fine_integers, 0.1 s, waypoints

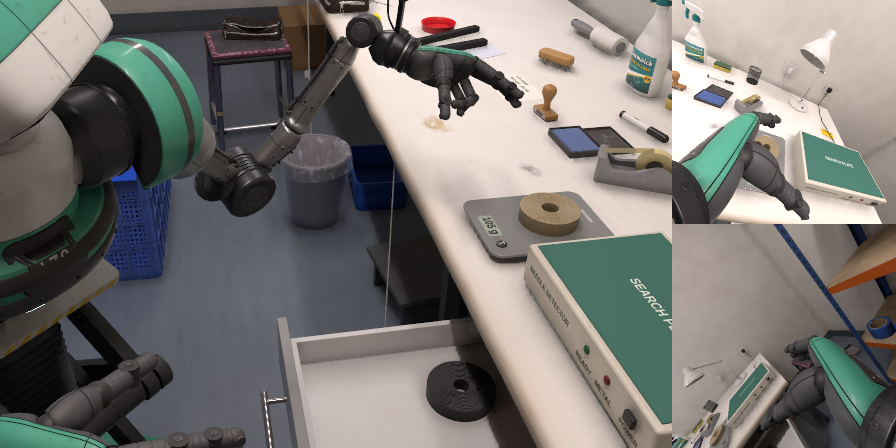R 495 -114 531, 20 97 -15, 98 -20 2, 96, tips 15 -12 123, 21 106 124, 4 106 125, -13 107 122, -28 104 102. L 417 594 494, 80 -38 -47, -42 -91 3, 96, tips 14 23 118, 23 -117 119, 4 -120 123, -8 -24 89, -19 -34 100. Camera 809 -361 958, -47 68 -56, 82 57 1
49531,-11439,53070,-14679,-12209,-12835,9600,1493,-1193,12310,2112,10562,12425,394,10616,12531,-1256,10666,12164,-2812,10436,10223,41734,59414,49420,24519,-5156,14600,9600,1413,2324,11844,2264,-11715,11911,383,-12007,12299,-829,-2434,8941,-1941,-3411,9996

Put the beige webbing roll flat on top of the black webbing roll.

49516,-11443,53101,-14676,-12210,-12835,9600,1493,-1193,12310,2113,10562,12425,394,10616,12531,-1256,10666,12164,-2812,10435,10223,43418,61138,47656,25690,-4661,13942,9600,1402,2295,11810,2269,-11733,11939,391,-11966,12284,-753,-2303,8447,-1742,-3295,9803
